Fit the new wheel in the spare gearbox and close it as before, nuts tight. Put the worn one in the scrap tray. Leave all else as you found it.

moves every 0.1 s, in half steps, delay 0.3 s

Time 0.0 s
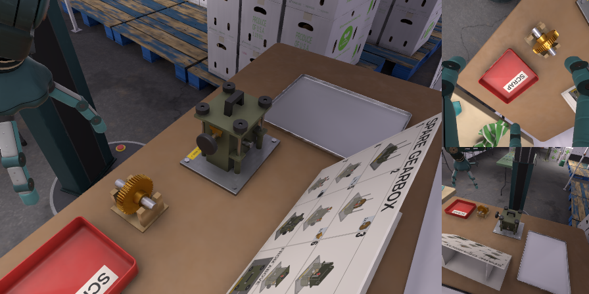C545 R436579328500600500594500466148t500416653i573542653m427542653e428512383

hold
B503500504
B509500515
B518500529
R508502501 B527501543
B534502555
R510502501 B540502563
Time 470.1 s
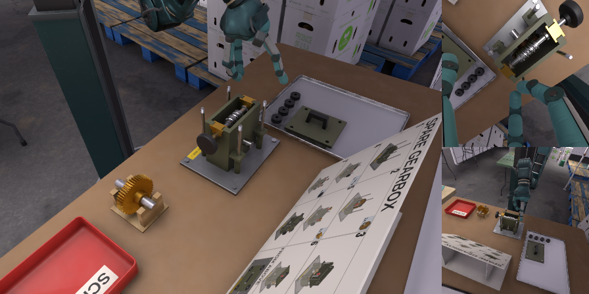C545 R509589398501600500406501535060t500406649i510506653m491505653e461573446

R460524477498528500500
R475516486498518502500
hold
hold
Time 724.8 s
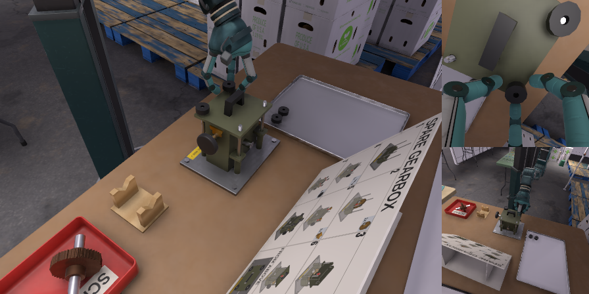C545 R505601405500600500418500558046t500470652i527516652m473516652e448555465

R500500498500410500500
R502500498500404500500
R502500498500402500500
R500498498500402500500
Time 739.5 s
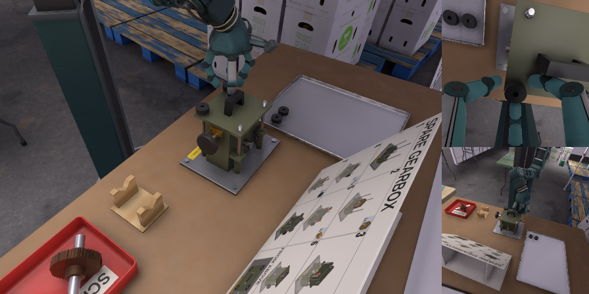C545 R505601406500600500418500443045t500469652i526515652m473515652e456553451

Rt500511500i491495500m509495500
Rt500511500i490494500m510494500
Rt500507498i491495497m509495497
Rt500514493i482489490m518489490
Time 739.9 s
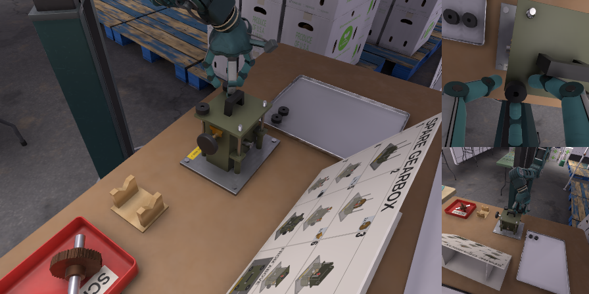C545 R505601406500600500418500443040t500472653i525514652m475514652e456553451

Rt500518491i477487486m523487486
R500498500500520500500t500517491
R498498500500552500500
R498498500500574500500t500516492
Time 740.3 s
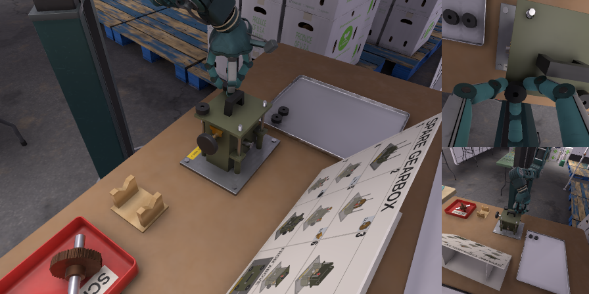C545 R505601406500600500418500443025t500480652i518511652m482511652e456553451

R498498500498580500500t500517491i478487486m523487486
R498498502498580500500t500520490i475485484m526485483
R498498502500582500500t500522488i472484481m529483480
R498498502500582500500t500523487i471483479m530483479
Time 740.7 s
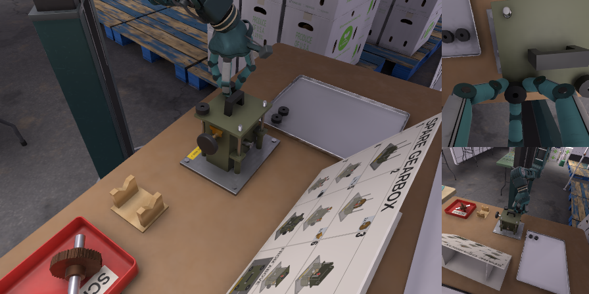C545 R505602405500600501402500481024t500480651i518510652m482511652e452554458

R498498502498580500500
R500496502498562498500
R500496502498530498500
hold
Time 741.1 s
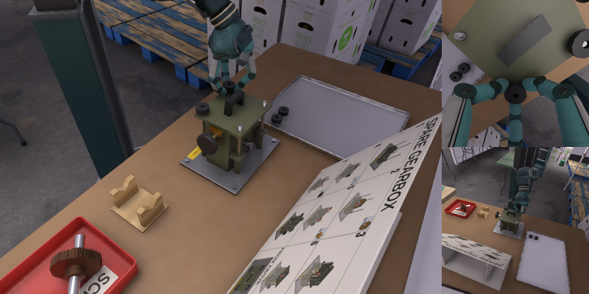C545 R505602405500600501409499542024t500481651i517510651m482510652e448555464

hold
Rt500517491i477487486m524486485
Rt500506497i492495496m509495496
Rt500499500i501500500m499500500
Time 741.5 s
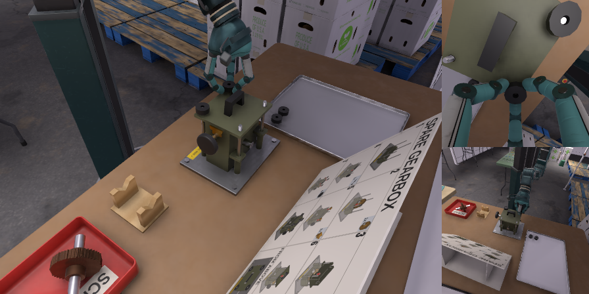C545 R505602405500600500420500559024t500481651i518510651m482510652e448555465

Rt500499500
Rt500499500i501501500m499501500
Rt500498500m499501500
R500500500t500494500i504502500m495503500
Rt500491500i507504500m494504500
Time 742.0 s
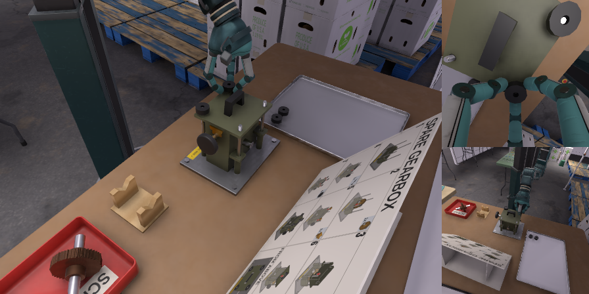C545 R505601405501600500419501559029t500478652i520512652m480512652e448555465

Ri507504500
Ri504502500
R500500500500498500500m498501500
R498500500500488500500t500500501
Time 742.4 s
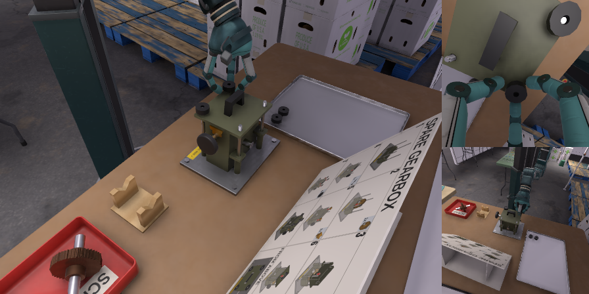C545 R505601405501600500419501559043t500470652i526515652m475515652e448555465

R498500502500470502500
R498502500500442502500
R500502500502416500500
R500500500502406500500
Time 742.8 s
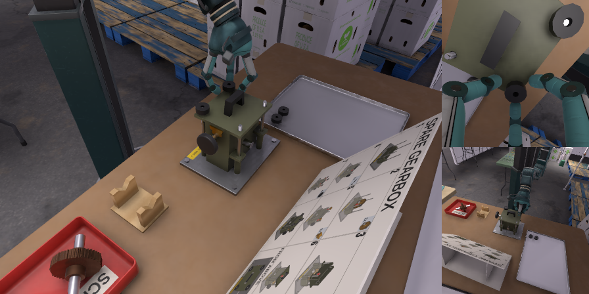C545 R505601406500600500413500550046t500469652i527516652m473516652e448555465

R502498498500402500500
R502498498500402500500
R500500500500410500500
R500500500502444500500
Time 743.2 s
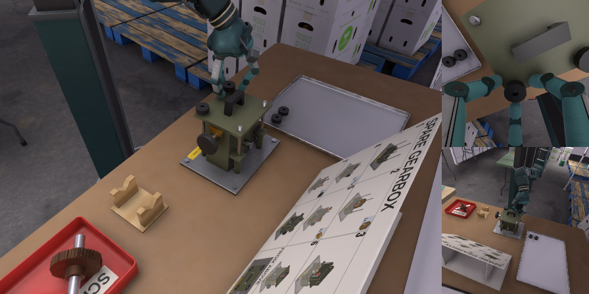C545 R505601406500600500401500484046t500469653i527516652m473516652e452554458

R500498498502480500500
hold
R500500502
Rt500503500i498499500m502499500
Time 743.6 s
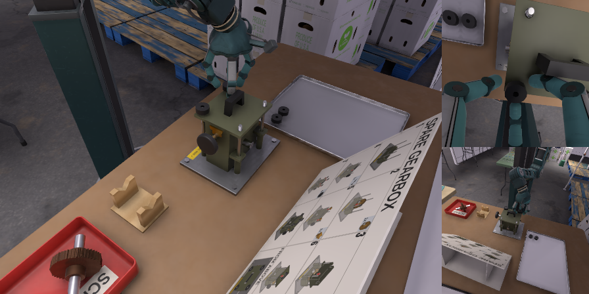C545 R505601405500600500418500443046t500469653i527516652m473516652e456553451

Rt500509500i493496500m507496500
Rt500512500i490494500m510494500
R500500498t500506500i491495500m509495500
Rt500505500i496498500m504498500
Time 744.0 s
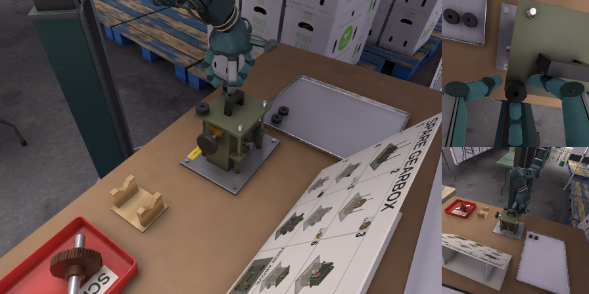C545 R505601406500600500418500443041t500472653i525514652m475515652e456553451

Rt500506498i495497498m506497498
R500500500t500516492i483490490m518490490
Rt500524486i472484481m528483480
R500500500500506500500t500524487i472484481
R500498500500534500500t500524487i471483480m529483480
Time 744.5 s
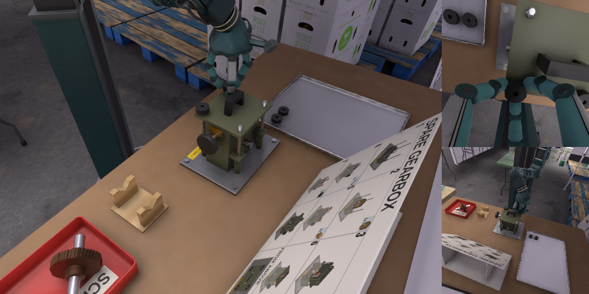C545 R505601406500600500418500443027t500479653i519511653m480511653e456553451

R500498498498566500500t500525486i470482479m530483479
R498498498498580500500i469482478
R498498498500580500500
R498498498500580500500
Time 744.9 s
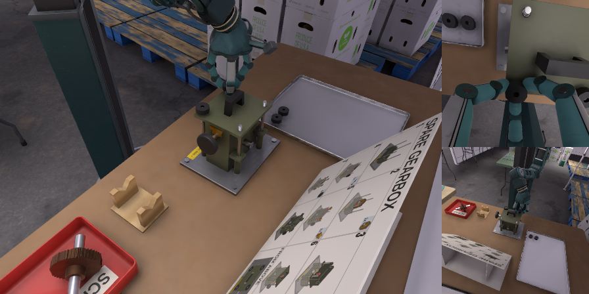C545 R505602406500600500409500459024t500481652i518511652m482510652e454554455

R498498500498582500500
R498498500498582500500
R498498500498576500500
R498498500498546500500
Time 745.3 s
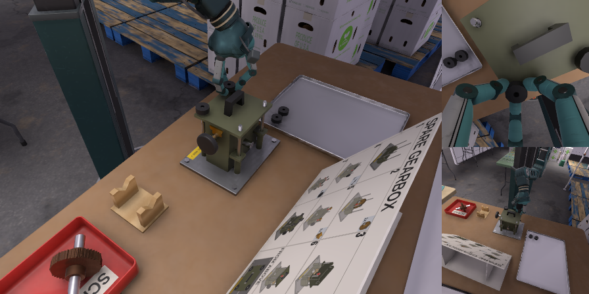C545 R505602406500600501402500519024t500481652i518511652m482510651e449555462

R498496500500516500500
R498496500500502500500
hold
Rt500519490i476486485m523487486
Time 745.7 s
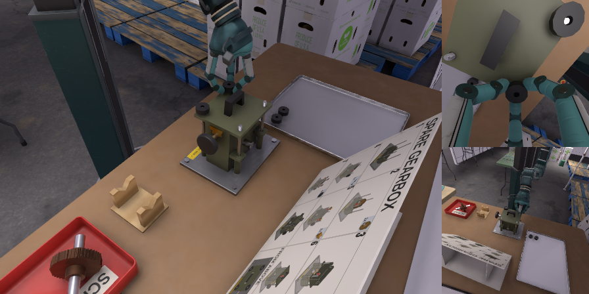C545 R505602406500600500420500559024t500481652i518511652m482510651e448555465

Rt500507497i491495496m508495496
Rt500499500i501500500m499500500
Rt500499500
Rt500499500i501501500m499501500
Rt500498500i501501500m499501500
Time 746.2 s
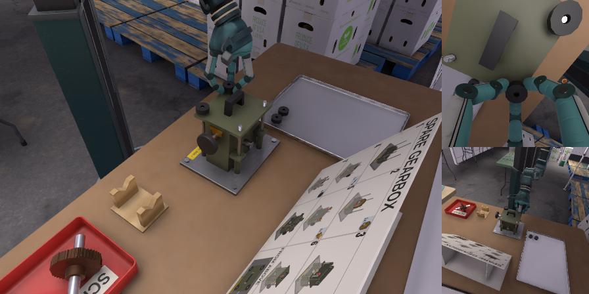C545 R505601406500600500419500559026t500480652i519511652m481511652e448555465

Rt500494500i505503500m496502500
Rt500489500i507504500m492505500
Rt500492500i505503500m494504500
Ri503502500
R500502500500498500500
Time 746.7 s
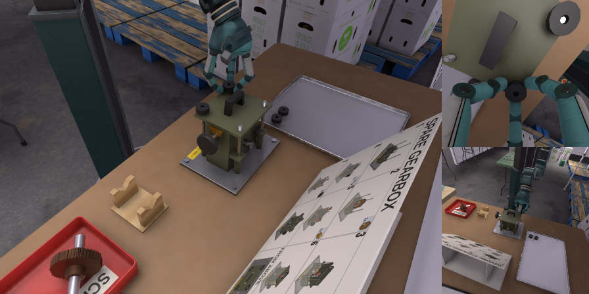C545 R505601405500600500419500559035t500475653i523513652m478513652e448555465

R500502502500488500500
R498500502500470500500
R498502502500442500500
R500502500502416500500
